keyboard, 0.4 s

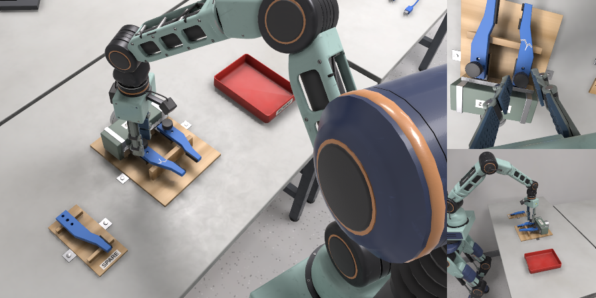R -146 906 684, 0 100 0, -22 0 -98, 38. Base. Camera 1845, 4 81 59, 100 -5 0

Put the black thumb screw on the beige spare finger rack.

> e45
